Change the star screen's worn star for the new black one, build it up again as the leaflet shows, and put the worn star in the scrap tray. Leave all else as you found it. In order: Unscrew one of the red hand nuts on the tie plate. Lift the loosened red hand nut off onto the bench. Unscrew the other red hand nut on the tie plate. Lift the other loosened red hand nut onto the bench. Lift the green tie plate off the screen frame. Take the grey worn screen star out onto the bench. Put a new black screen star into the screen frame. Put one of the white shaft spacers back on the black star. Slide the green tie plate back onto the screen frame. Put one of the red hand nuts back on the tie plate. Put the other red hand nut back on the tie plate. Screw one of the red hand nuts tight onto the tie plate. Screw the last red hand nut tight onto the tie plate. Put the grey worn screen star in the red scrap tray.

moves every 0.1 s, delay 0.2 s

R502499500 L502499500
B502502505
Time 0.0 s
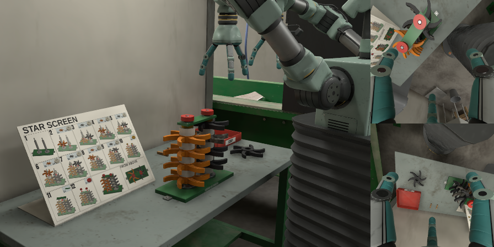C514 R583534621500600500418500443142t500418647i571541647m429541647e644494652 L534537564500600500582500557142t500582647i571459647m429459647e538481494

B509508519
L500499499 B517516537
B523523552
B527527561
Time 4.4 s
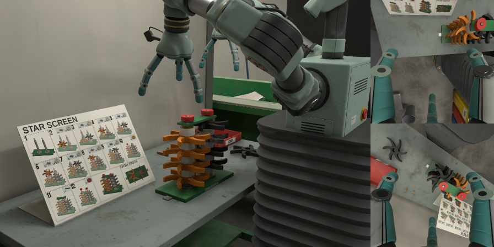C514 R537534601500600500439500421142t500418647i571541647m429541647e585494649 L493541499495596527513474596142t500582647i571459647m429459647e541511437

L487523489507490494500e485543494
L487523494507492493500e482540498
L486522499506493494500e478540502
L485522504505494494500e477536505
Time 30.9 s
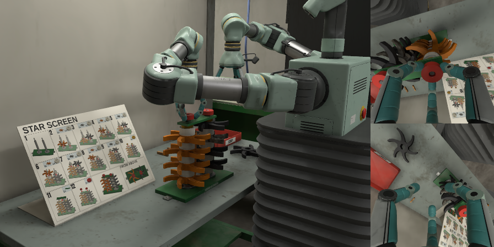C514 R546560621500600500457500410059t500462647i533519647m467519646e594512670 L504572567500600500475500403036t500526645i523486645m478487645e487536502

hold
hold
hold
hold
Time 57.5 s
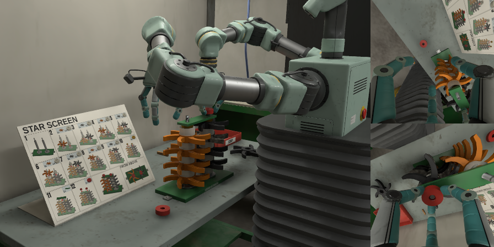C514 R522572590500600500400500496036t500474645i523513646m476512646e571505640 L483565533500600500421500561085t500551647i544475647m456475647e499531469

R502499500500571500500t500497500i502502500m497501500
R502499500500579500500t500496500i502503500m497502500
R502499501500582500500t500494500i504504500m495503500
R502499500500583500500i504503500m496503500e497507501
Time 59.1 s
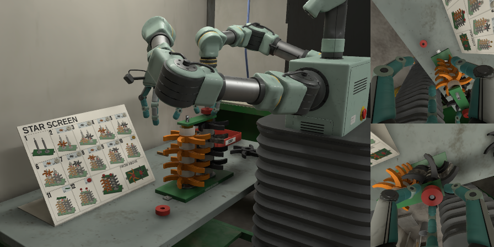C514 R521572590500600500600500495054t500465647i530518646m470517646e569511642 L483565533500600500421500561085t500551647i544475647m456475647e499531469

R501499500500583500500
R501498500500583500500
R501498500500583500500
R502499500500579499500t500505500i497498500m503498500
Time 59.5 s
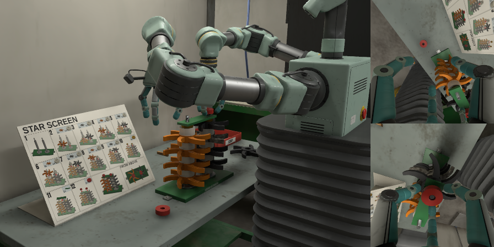C514 R522572590500600500549500413054t500465647i530518646m470517646e569513643 L483565533500600500421500561085t500551647i544475647m456475647e499531469

R502499500500555500500t500512500i490494500m510494500
R502499500500524500500m510494500
R502499500500484500500t500506500i495497500m504498500
R502499500500452500500t500503499i499499500
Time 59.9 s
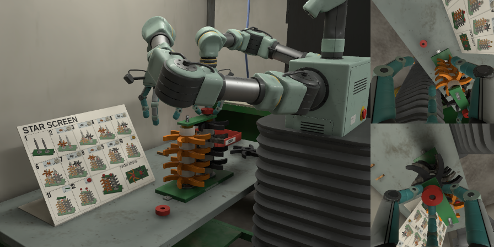C514 R521572590500600500486500401042t500472647i525515646m475514647e568515643 L483565533500600500421500561085t500551647i544475647m456475647e499531469

R502499500500431500500t500511496i489493495m512494495
R502499500500421500500t500519492i480486489m523488489
R502499500500418500500t500521491i478485488m525487487
R502498500500417500500t500522489i476484486m526486485e501495497
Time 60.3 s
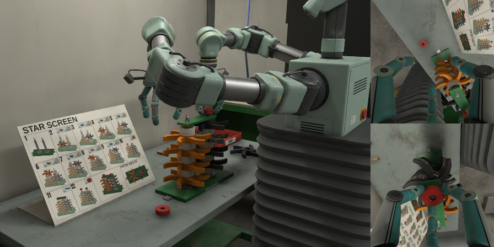C514 R522572590500600500532500405038t500473647i523515647m476513647e568514642 L483565533500600500421500561085t500551647i544475647m456475647e499531469

R502498500499417500500t500523489i475483485m527486485
R502498500499417500500
R502498500499417500500
R503498500500417501500
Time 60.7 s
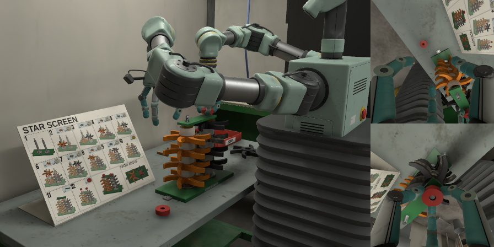C514 R521572590501600500594499465036t500474647i522515646m477513646e569511642 L483565533500600500421500561085t500551647i544475647m456475647e499531469

R503498500500416501500
R502498501500416501500
R502498501500416500500
R502498501500417500500
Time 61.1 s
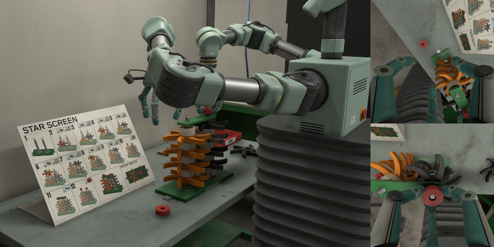C514 R521572589500600500586500552036t500474647i522514646m477513646e570509641 L483565533500600500421500561085t500551647i544475647m456475647e499531469

R502498501500417500500i476482485
R502498501500417500500
R502498501500417500500
R502498501500416500500
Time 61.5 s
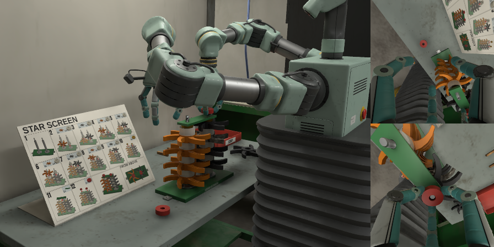C514 R522572589500600500513500599036t500474647i522514646m477513646e570507640 L483565533500600500421500561085t500551647i544475647m456475647e499531469

R502498501500416500500
R501498501500416500500
R501498501499417500500
R501498501499421500500
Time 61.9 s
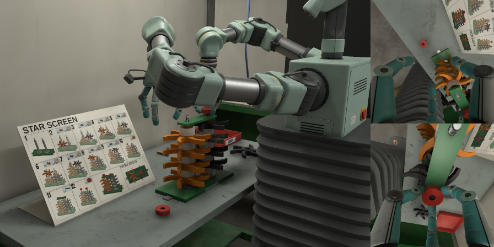C514 R522572589500600500430500572036t500474647i523514646m478513646e571506640 L483565533500600500421500561085t500551647i544475647m456475647e499531470

R501498501500442500500
R501498501500466500500
hold
R501498500500495500500
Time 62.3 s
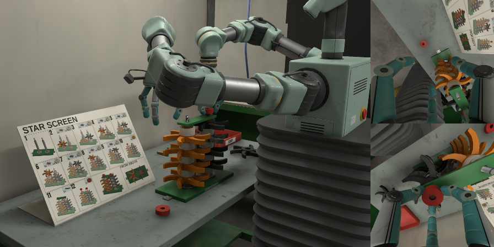C514 R522572590500600500400500502036t500474647i523514646m478513646e571505640 L483565533500600500421500561085t500551647i544475647m456475647e499531470

hold
hold
R502498500500503501500t500517493i481486490m520490490
R502498500500510501500t500506498i493495497m507496497
R502498501500531500500t500499500i501500500m499500500
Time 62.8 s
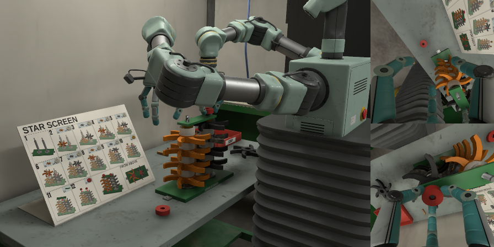C514 R522572590501600500400501495036t500474647i523514646m478513646e571505639 L483565533500600500421500561085t500551647i544475647m456475647e499531470

R501498500500553500500t500498500i501501500m498501500e497506501
R501499500500571500500t500497500i502502500m497501500
R502499500500579500500t500497500i502503500m496502500
R502499500500582500500t500493499i505503500m493503500
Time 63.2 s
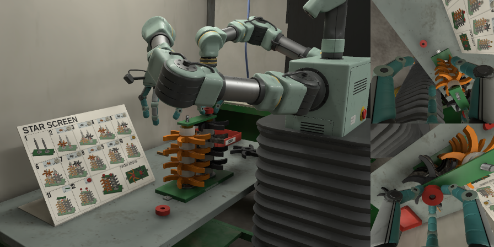C514 R522572590500600500402500520040t500472647i525514646m476514646e571505640 L483565533500600500421500561085t500551647i544475647m456475647e499531469

R502499500500583500500t500495499
R502499500500583500500m497502500
R502499500500583500500
R502499500500583500500
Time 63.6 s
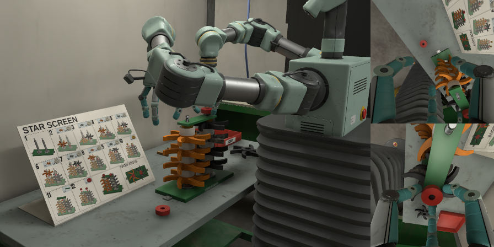C514 R521572590500600500461500592053t500465646i529517646m470517647e571507640 L483565533500600500421500561085t500551647i544475647m456475647e499531469

R502499500500583500500
R502499500500583500500
R502499500500583500500e496509501
R502499500500583500500
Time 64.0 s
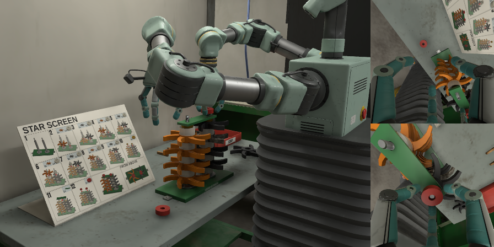C514 R521572590500600500548500588054t500465646i530518646m470518647e570508641 L483565533500600500421500561085t500551647i544475647m456475647e499531469

R502499500500584500500
R501499500500584500500
R502499501500584499500
R502499500500583500500
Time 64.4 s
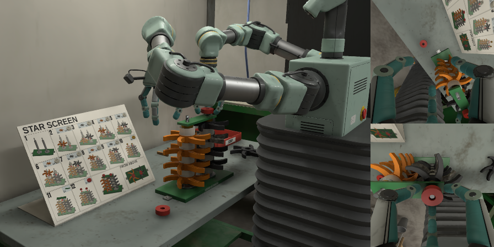C514 R521572590500600500596500528054t500465646i530518646m470518647e570509641 L483565533500600500421500561085t500551647i544475647m456475647e499531469

R502498500500583500500
R502498500500583500500
R501498501500583500500
R502499500500583499500e495513500
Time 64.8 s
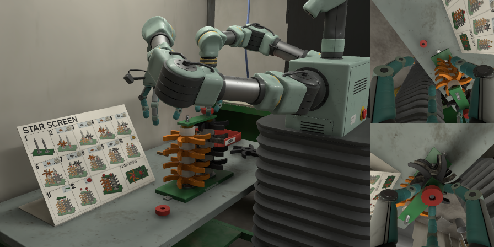C514 R522572590500600500575500434054t500465646i530518646m470518647e569512642 L483565533500600500421500561085t500551647i544475647m456475647e499531469

R502499500500579499500t500503500i497498500m503498500
R502499500500555500500t500511500i490494500m510494500
R501499500500524500500m510494500
R502499500500484500500t500501500i498498499m502498499
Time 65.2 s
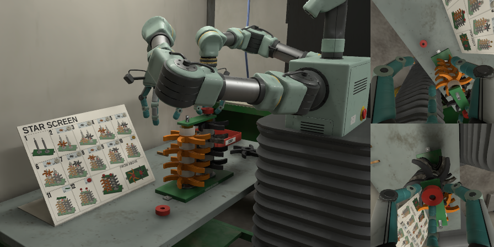C514 R522572590500600499497499400051t500467646i529517646m471517647e568515643 L483565533500600500421500561085t500551647i544475647m456475647e499531469

R502499501500452500500t500507497i490494495m511493495
R502499501500431500500t500515493i480488489m521488489
R502498501500421500500t500521490i475485486m527486485
R502498501500418501500t500520491i477486487
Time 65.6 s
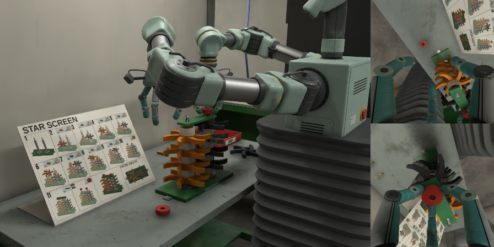C514 R522572590501600500512500401038t500473646i523514646m476513646e568514642 L483565533500600500421500561085t500551647i544475647m456475647e499531469

R502498500500417501500t500519492m526486486
R502497500500417501500
R502497500500417500500
R502498500500417500500i478486488
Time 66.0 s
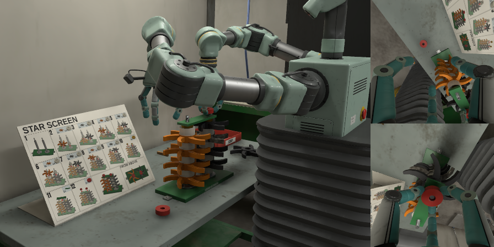C514 R522572590500600500584500445036t500474645i522513645m476513646e569511642 L483565533500600500421500561085t500551647i544475647m456475647e499531469

R502498500500416500500
R502498500499416500500
R502498500499416500500
R502498500499417500500
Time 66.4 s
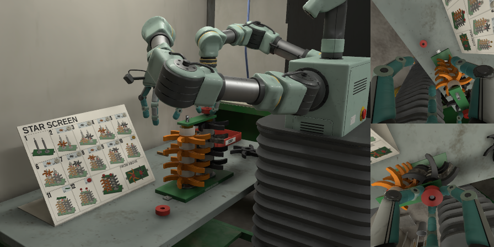C514 R521572590500600500598500520036t500473645i522513645m477513646e570509641 L483565533500600500421500561085t500551647i544475647m456475647e499531469

R502497500500417501500
R502497500500417501500
R502498500500416500500e499501499
R502498500500416500500
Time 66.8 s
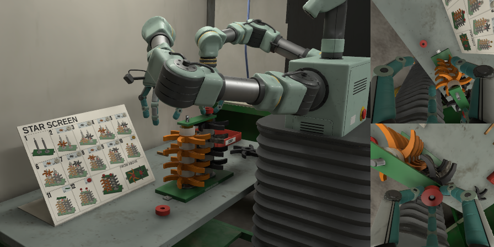C514 R521572590500600500545500589036t500473645i522512645m477513646e570507640 L483565533500600500421500561085t500551647i544475647m456475647e499531469

R502498501500416500500
R502498501499417500500
R502498501499417500500
R502498501500417500500
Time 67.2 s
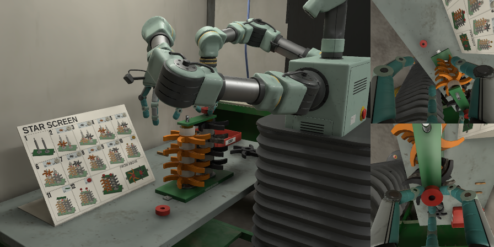C514 R521572590500600500458500591036t500473645i522512645m477513646e570506640 L483565533500600500421500561085t500551647i544475647m456475647e499531469

R502498501500421500500
R502498501500441500500
hold
R502498501500485500500
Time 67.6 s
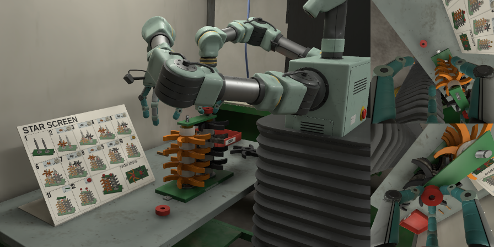C514 R521572590500600500403500525036t500473645i522512645m477513646e571505640 L483565533500600500421500561085t500551647i544475647m456475647e499531469

hold
hold
hold
R502498501500504500500t500515494i482490492m518488491
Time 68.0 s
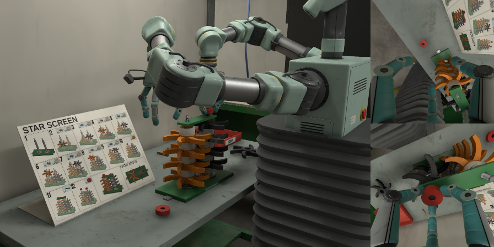C514 R522572590500600500400500495036t500474645i523512645m477513646e571505640 L483565533500600500421500561085t500551647i544475647m456475647e499531469

R502498501500511500500t500505499i494496498m507496498
R502498501500532500500t500499500i501500500m499500500
R502498500500554500500t500498500i501501500m498501500
R502499500501571500500t500497500i501502500m497501500
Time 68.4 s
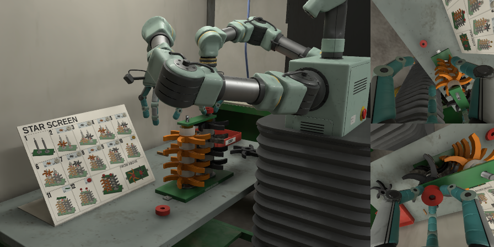C514 R522572590500600499400500505039t500472646i524512646m477515646e571505640 L483565533500600500421500561085t500551647i544475647m456475647e499531469

R502499500501579500500t500496500i502503500m496501500
R502499500501581500500t500496500i504504500m495502500
R502499500500578500500t500503501i501502501m503498501
R502499500500555500500t500509501m503498501
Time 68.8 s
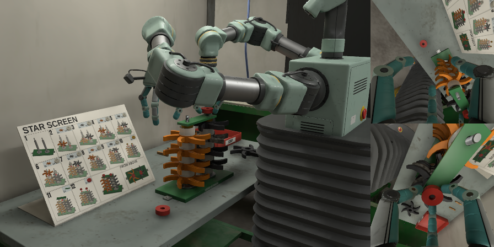C514 R522572590500600500433500574047t500468646i527515646m473516646e571505640 L483565533500600500421500561085t500551647i544475647m456475647e499531469

R502499500500524500500t500502500i499500500m501499500
R501499500500484501500t500505498i490494497m508495497
R501499501500452501500t500512494i481489492m516490492
R501499501500431501500t500520491i473485486m525486486
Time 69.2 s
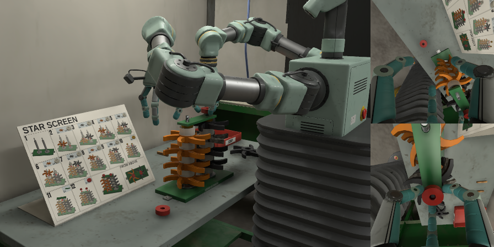C514 R522572589501600500471500596043t500472647i527516647m475515647e571506640 L483565533500600500421500561085t500551647i544475647m456475647e499531469

R502498500500421500500t500520491i476485487m525487486
R502498500500418500500
R502497500500421500500m524489488
R502495500500442500500
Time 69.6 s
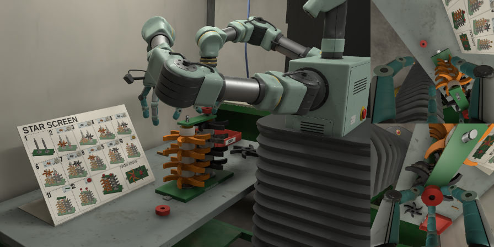C514 R522572590500600500411500545036t500474645i522514645m477512645e571505640 L483565533500600500421500561085t500551647i544475647m456475647e499531469

R502492500i477484488
R502487500500493500500
R502483500500510500500e501496498
R502480500500518500500
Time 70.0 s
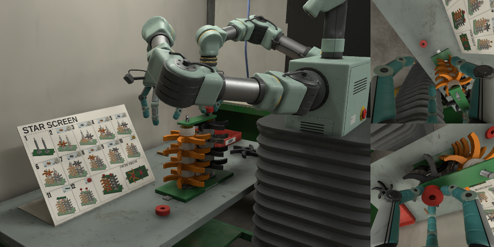C514 R522570590500600500400500498036t500474645i523514646m478512645e572503639 L483565533500600500421500561085t500551647i544475647m456475647e499531469

R502480500500520500500
R502486500500515500500
R502491500
Ri476484486
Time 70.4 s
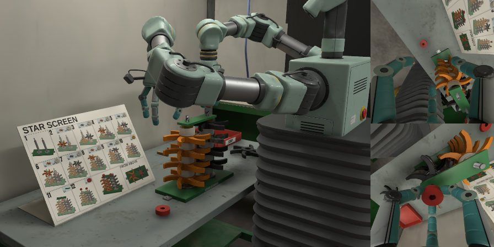C514 R522565590500600500401500516036t500474645i524514646m479512645e572501638 L483565533500600500421500561085t500551647i544475647m456475647e499531469

hold
hold
R514499510 L510498512
R527500520 L519497524
R543501532 L530496539
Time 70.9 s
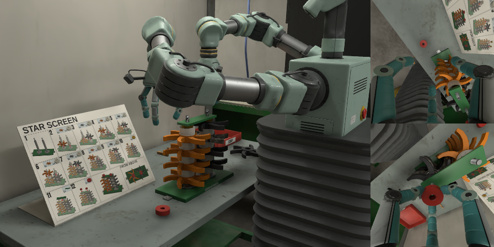C514 R522564590500600500402500519036t500474645i524513646m479512645e573501639 L483565533500600500421500561085t500551647i544475647m456475647e499531470

R553504540 L538496549
R557513542 L542496554
R556523541m522487488 L544497556
R553533537 L543497555
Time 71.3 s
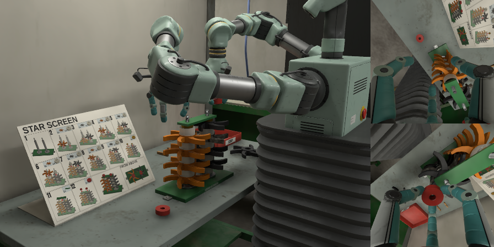C514 R532565597500600500402500519036t500474645i524513646m479512645e580500649 L490565542500600500421500561085t500551647i544475647m456475647e495530477

R550540535 L543497555
R546548531 L542497554
R541555528 L541498552
R534561523 L534503543
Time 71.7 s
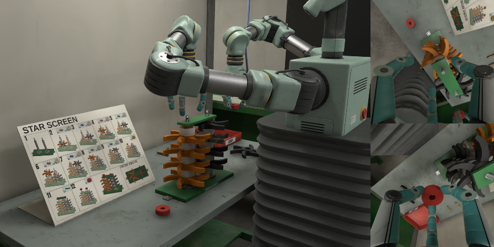C514 R548574609500600500402500519036t500474645i524513646m479512645e591504664 L503564560499600500421500561085t500551647i544475647m456475647e489529496

R527566518 L525509531
R519569511 L514509517
R512572505
R507573501
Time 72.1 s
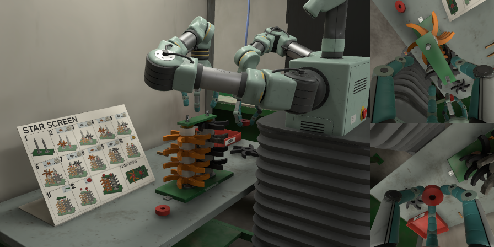C514 R560592618500600500402500519036t500474645i524513646m479512645e597516674 L514565574500600500421500561085t500551647i544475647m456475647e487529514

R504573500
R503567500 L502499500
R502559500
R502545500
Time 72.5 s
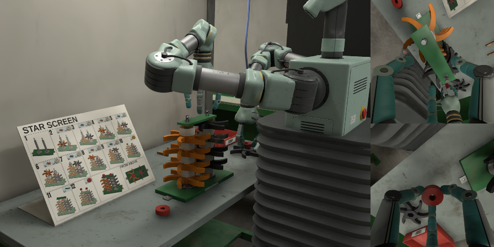C514 R562615619501600500402501519036t500474645i524513646m479512645e594532676 L515567576500600500421500561085t500551647i544475647m456475647e487530517

R501532500t500514494i481488490m517490492
R501519500t500505499i493496498m506496498
Rt500499500i501500500m499500500
R501504499t500498500i502501500m499501500
